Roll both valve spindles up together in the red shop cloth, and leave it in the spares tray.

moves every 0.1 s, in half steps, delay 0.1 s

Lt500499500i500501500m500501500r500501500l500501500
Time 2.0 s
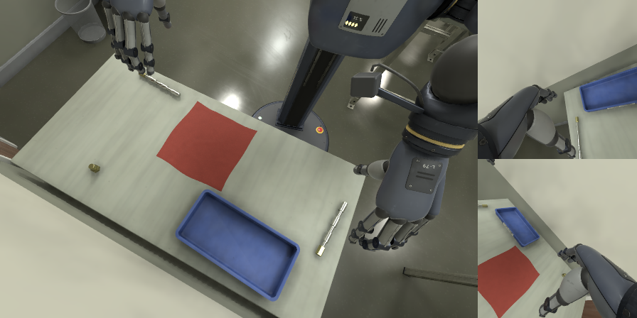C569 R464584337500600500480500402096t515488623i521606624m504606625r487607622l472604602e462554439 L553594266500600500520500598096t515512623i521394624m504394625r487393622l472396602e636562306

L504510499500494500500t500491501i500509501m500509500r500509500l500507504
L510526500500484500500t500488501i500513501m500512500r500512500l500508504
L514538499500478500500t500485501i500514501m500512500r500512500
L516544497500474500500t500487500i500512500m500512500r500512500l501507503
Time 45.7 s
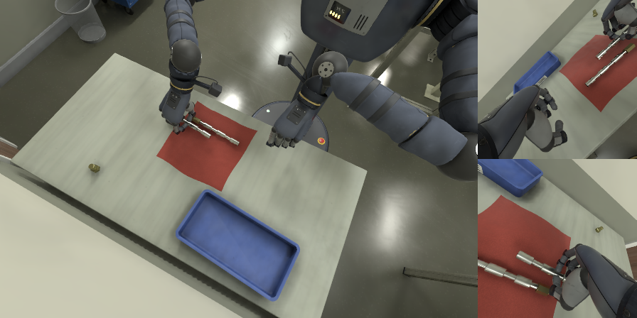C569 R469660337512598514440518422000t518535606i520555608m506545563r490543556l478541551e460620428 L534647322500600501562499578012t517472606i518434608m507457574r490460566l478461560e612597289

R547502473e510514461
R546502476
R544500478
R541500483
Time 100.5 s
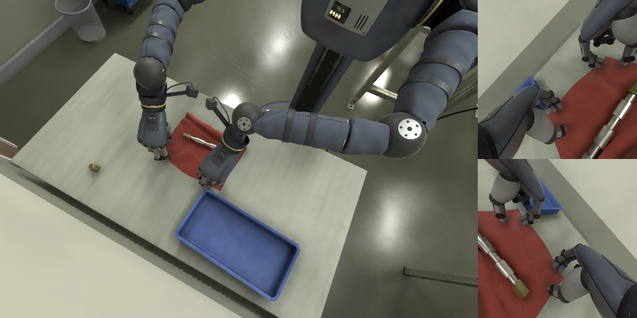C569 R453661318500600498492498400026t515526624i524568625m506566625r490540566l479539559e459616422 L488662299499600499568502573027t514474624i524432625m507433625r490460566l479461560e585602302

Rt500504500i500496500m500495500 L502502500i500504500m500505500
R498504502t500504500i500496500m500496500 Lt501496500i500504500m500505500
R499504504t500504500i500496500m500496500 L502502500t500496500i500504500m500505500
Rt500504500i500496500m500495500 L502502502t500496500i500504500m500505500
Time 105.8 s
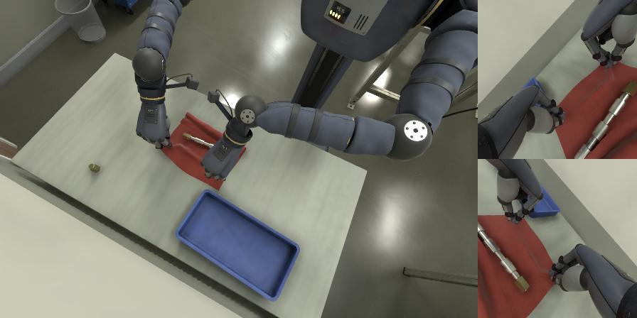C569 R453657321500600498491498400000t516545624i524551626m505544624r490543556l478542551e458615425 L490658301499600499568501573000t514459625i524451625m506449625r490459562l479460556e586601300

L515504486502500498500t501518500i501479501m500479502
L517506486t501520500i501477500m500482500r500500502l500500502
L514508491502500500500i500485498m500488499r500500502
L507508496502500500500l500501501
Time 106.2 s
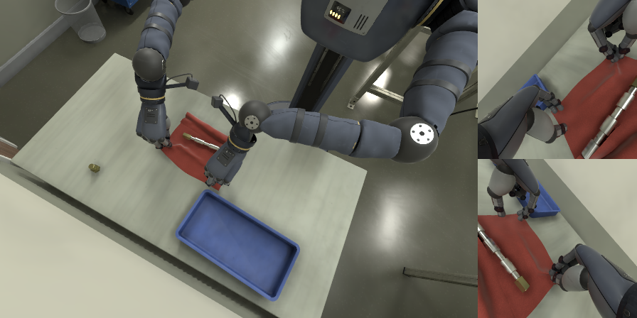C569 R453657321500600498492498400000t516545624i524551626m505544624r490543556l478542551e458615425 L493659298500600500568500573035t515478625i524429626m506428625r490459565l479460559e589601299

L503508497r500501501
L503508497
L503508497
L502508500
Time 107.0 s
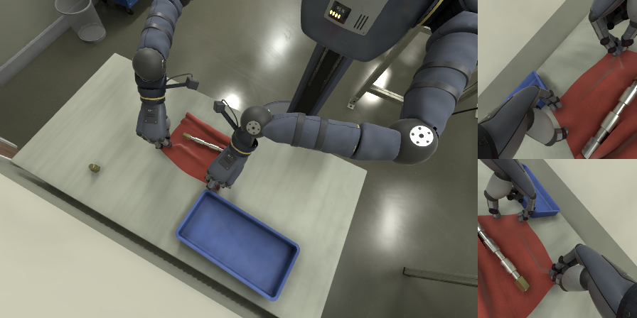C569 R453657321500600498491498400000t516545624i524551626m505544624r490543556l478542551e458615425 L494662298500600501568499574039t515480624i524427626m506426625r490460566l479461559e590603299

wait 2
Rt499501499i499497499m501505500 Li500499500
Rr500499503l501499503
Rt499504499i499496499m500503500r500498505l501499504 Lt500498500i500501500m500501500
Rt500508497i498493497m500499499r500499503l500499502 Lt500495500i500505500m500505500
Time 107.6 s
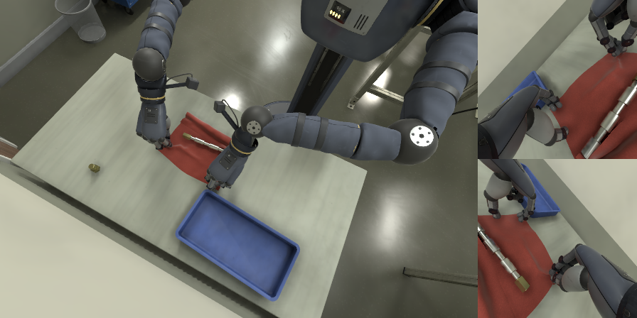C569 R453657321500600498491498400000t516545623i524552626m506547623r490542558l479541553e458615425 L494662298500600501568499573039t515480624i524427625m506426625r490460566l479461559e590603299

Ri498493497r500501499l500500499
Rt499506498i498494498m500499500r500501498 Lt500495500i500505500m500505500
Rt499507498i498493498m500499500r500501498l500501498 L500502502t500496500i500505500m500505500
Lt500495500i500505500
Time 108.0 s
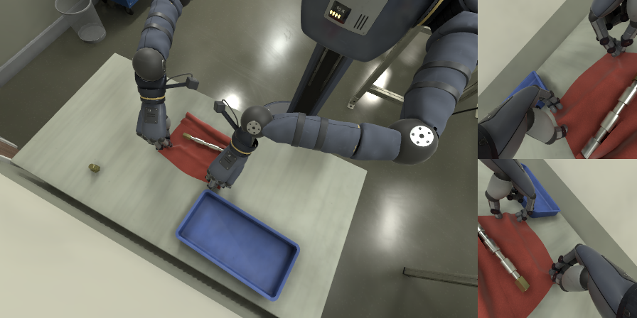C569 R453657321500600498491498400000t517546623i525552626m506546624r490542558l478541553e458615425 L494662298500600501568499573029t515476625i524432625m506431625r490460566l479461559e590603299

Rt499503499i498495498m500501500 L502502502t500495500i500505500m500505500
Rt499501499i498496498m500502500r500499502l501499502 L505502503t500495500i500505500m500505500
Rt499502499r500499503l501499503 L505502503t500495500i500505500m500505500
Rt499506498i498494498m500499500 L505504503t500495500i500506500m500505500
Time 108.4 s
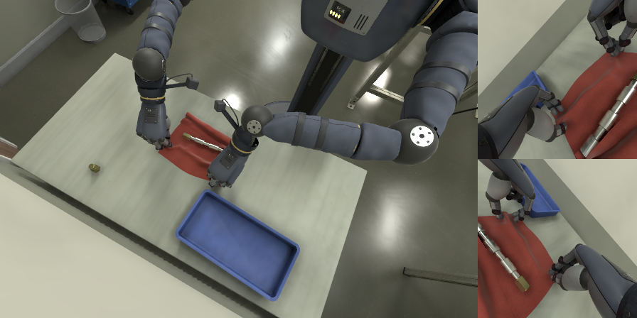C569 R453657321500600498491498400000t516546624i525552626m506547623r490542559l479541553e458615425 L494662298500600501568499573018t516471625i524438626m506438625r490460566l479461559e590603298

Rt500508497i497492498m500498500r500500499l500500499 L503504503t499494500i500506500m500505500
Rt499507497i498493497m500499499r500501498 L503504503t499494500i500506500m500505500
Rt499503499i498494498m500501500 L505504503t500494500i500506500m500505500
Rr500500501l500500501 L505504503t500493499i500506499m500505500
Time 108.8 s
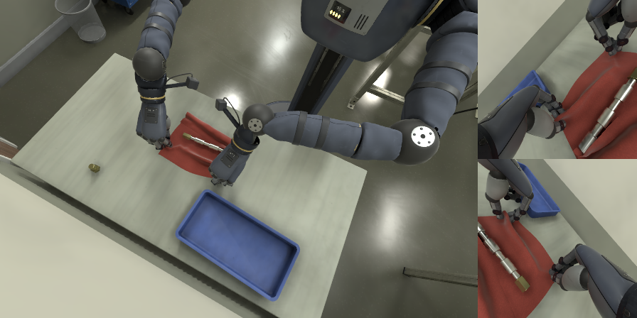C569 R453657321500600498491498400000t516546623i525552626m506546623r490542559l478540553e458615425 L495662299500600501568499573006t515465625i524445626m506444625r490460566l479461559e591603298

Rt499506498i498494498m500499500r500500501l500500501 Lt500493499i500506499m500505500
Rt499505498m501500500r499500500l501500500 L502504502t500493500i499505499m500505500
Rt499504498 Lt500495500i499504499m500505500
Rt499503499i498495498 Lt500495498i499503499m500502499
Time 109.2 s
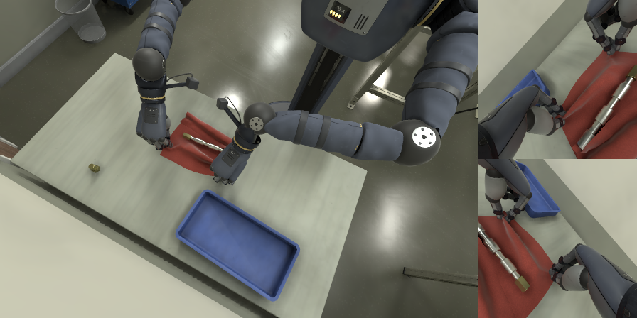C569 R453657321500600498491498400000t517546624i525553626m506547623r490542559l479540554e458615425 L496661300500600501568499574000t515461626i525449626m506449626r490460566l479461559e591603298

Rt499504499i498494498r500499501l500500501 Lt501489496i498506498m500505497r500499499l500500499
Rt499505498m499500500 Lt501484494i497508497m499507496r500500497l501500497
Rt499504499i498494498m499501501 Lt501483495
Rt499503499 Lr500500497l501499497
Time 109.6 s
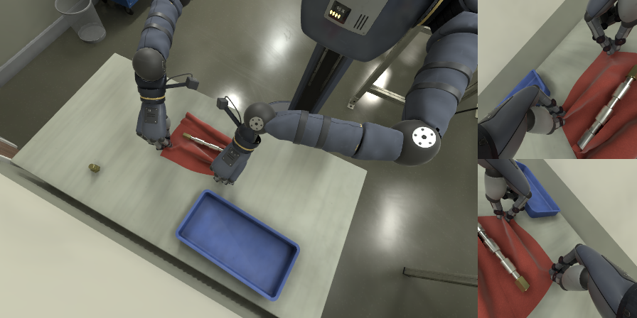C569 R453657321500600498491498400000t517546624i525553626m506547623r490541560l478540554e458615425 L496662300500600501568499574000t515461625i524451625m506450626r490460564l479461557e591603298

Rt499504498 Lr500500497
Rt499503499i498495498 Lr500500497l500500498
Ri498494498r500500501 Lr500500497l500500498
Rt499505499m501500500r500501500 Lr500500497l500500498
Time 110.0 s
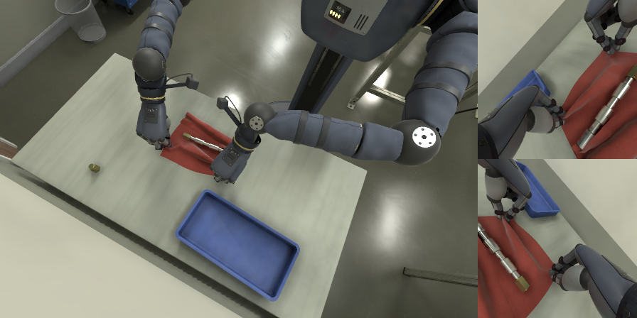C569 R453657321500600498491498400000t516546624i524553626m505547624r490541560l478540554e458615425 L496661300500600501568499574000t515461626i524450626m506449626r491460560l479460554e591603298

Rt499504498 Ll500499498
Rt499502499i499495498m500501500r501500500 Lr499499498l500499498
Rt499501499i499495498m500502500r500499502l501500501
Rt499503499i498494498m500501500 Ll500499499
Rt499506498i498493498m500499500r499500500 Lr500499499
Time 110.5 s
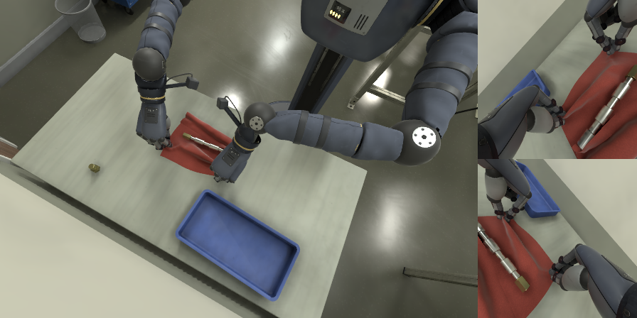C569 R453657321500600498491498400000t517546624i525553626m506547623r490541562l479540555e458615425 L496661300500600501568499574000t515461626i524450626m506449626r490459557l478459552e591603298

Rr500501498l500500498
Rt499504498i498494497m500500501r500501497 Lr500498499
Rt499501499i498496498m500502501r500500499l500500499
Rt499502499i498496498r500499501l500500502
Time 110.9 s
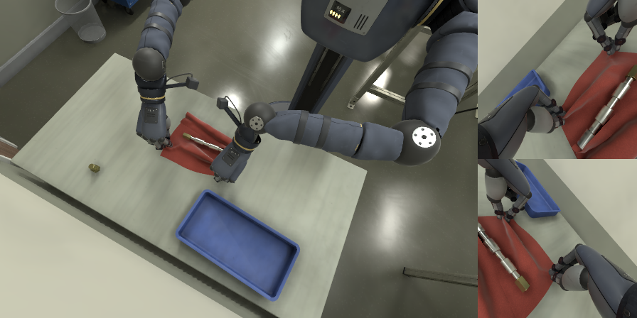C569 R453657321500600498491498400000t516546623i525552626m506547624r490542559l478540554e458615425 L496661300500600501568499574000t515461626i524450626m506449626r490457556l478458551e591603298

Rt499506498i498493498m500500499r500500501l500500501
Rt500508497i498492497m500499499r500501499l500500499
Rt500507497i498493497r500501497l501501498
Rt499506498l501501498
Rt500507498
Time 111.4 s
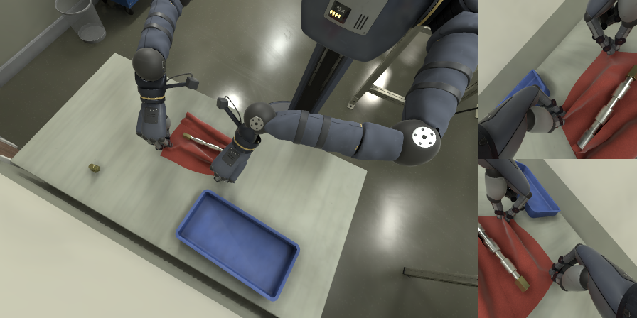C569 R453657321500600498491498400000t516547623i525553626m506547623r490542559l479541553e458615425 L496661300500600501568499574000t515461626i524450626m506449626r490457556l478458551e591603298

Rt500508497i497492497m500499499r500501498l500500499
Rt500506498i497493498m500499500l500500499
Ri498493498
Rm500499500
Rt499503499i498494498m500501500r500500501l500500501
Ri498494498r500499502l500500502
Rr500499503l501499502
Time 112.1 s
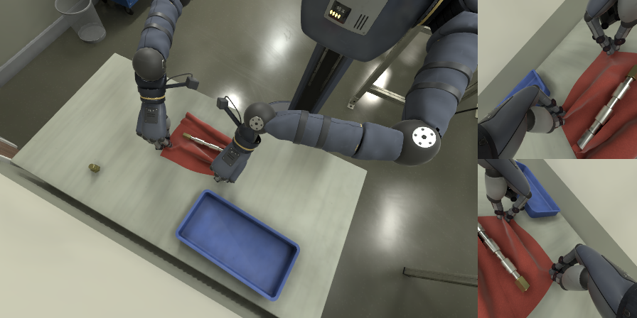C569 R453657321500600498491498400000t516547624i524553626m506547623r490542558l478541553e458615425 L496661300500600501568499574000t515461626i524450626m506449626r490457556l478458551e591603298

Rt499504498m501500500
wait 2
Rt499505498i498493497r500500499
hold
Rm500499500l500501499
Rt499506498r500501499
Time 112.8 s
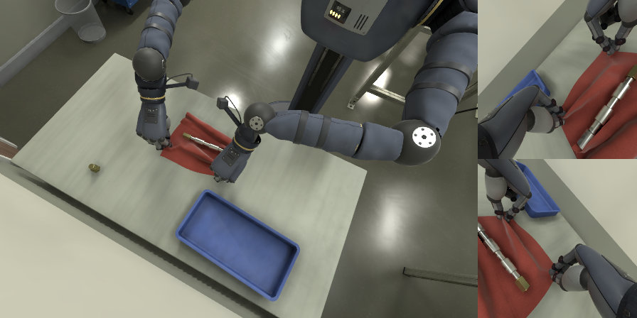C569 R453657321500600498491498400000t517547623i525553626m506547623r490543558l479541553e458615425 L496661300500600501568499574000t515461626i524450626m506449626r490457556l478458551e591603298

Rr499501498l500501499
hold
Rt499505498r500500499
hold
Rr500500501
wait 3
Rr500500499
hold
hold
R502504498502512500500
R503508497504524499500t499500499i499498499m500505501r500499501l501499501
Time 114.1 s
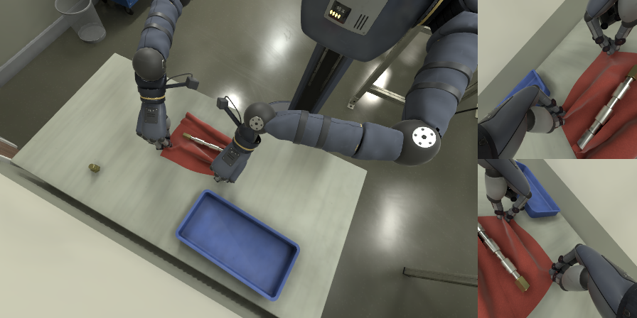C569 R453657321500600498488499401000t517546623i525553626m506547623r490542558l478541552e458615425 L496661300500600501568499574000t515461626i524450626m506449626r490457556l478458551e591603298

R505510497504520499500t498486501i500509500m501515502r500500503l501498503
R503512497502510500500t498477501i500517500m500523502r500499505l501497504
R502512498t498477502i499519500m500518502r500499503l500499505
R502512500500502500500t499484500m499514500r500500502l500500504
